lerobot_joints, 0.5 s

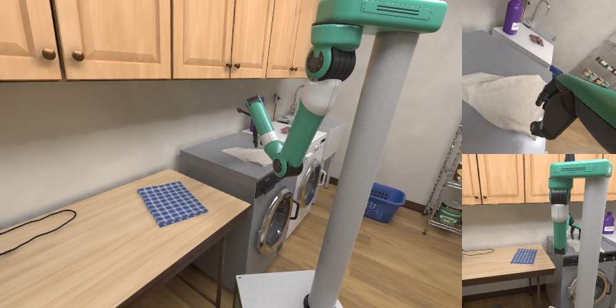R joints 74 11 117 -35 -108 50, 120 -508 974, 0 0 -100, -77 -64 0, 41, tips 22 27 153, 30 88 155, 5 89 154. Camera 517 780 1393, -17 -92 -35, -99 15 8
{"j1.pos": 73.6, "j2.pos": 10.5, "j3.pos": 117.3, "j4.pos": -35.4, "j5.pos": -107.8, "j6.pos": 49.6, "grip.pos": 34, "thumb_x.pos": 21.7, "thumb_y.pos": 27.3, "thumb_z.pos": 153.3, "index_x.pos": 29.6, "index_y.pos": 88.3, "index_z.pos": 154.9, "middle_x.pos": 5.5, "middle_y.pos": 89.0, "middle_z.pos": 154.4}

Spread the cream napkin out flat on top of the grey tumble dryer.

{"j1.pos": 78.9, "j2.pos": 3.9, "j3.pos": 121.4, "j4.pos": -24.1, "j5.pos": -95.7, "j6.pos": 34.8, "grip.pos": 34, "thumb_x.pos": 21.8, "thumb_y.pos": 27.4, "thumb_z.pos": 153.3, "index_x.pos": 29.7, "index_y.pos": 88.3, "index_z.pos": 154.9, "middle_x.pos": 5.3, "middle_y.pos": 89.1, "middle_z.pos": 154.4}
